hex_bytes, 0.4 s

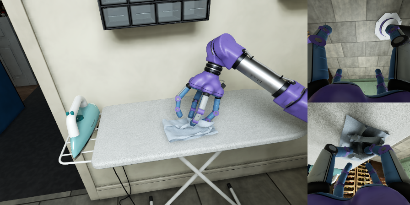R 120 421 558, -39 89 -25, -9 -31 -95, 65, tips 0 -37 179, 37 0 179, 0 47 179, -47 0 179. L -191 277 -96, 0 100 0, 65 0 76, 195, tips 0 110 179, 110 0 179, 0 -110 179, -110 0 179. Camera 1357, -4 52 85, 100 7 0

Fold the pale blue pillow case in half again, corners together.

81A73C644800800800AB1800800800800800800800800800800800800800800800800800800000800800800800800800800800800800800800
